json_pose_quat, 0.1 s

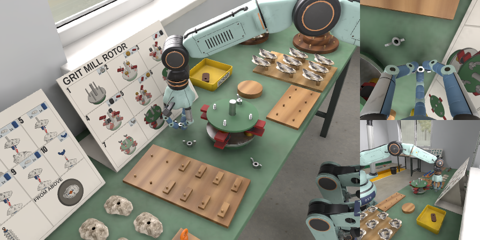R 594 265 771, 0 0 -100, 92 -40 0, 13, tips 0 -12 146, 13 7 146, -14 8 146. Base. Camera 200 930 1441, 39 -66 -65, -88 -47 -6
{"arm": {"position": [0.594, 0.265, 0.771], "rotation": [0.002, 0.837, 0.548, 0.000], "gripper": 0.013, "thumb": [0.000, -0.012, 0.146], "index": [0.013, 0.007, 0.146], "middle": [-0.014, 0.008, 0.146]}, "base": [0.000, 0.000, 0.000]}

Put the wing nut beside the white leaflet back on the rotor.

{"arm": {"position": [0.595, 0.264, 0.809], "gripper": 0.000, "thumb": [0.000, -0.002, 0.142], "index": [0.001, 0.001, 0.140], "middle": [0.001, -0.001, 0.139]}}
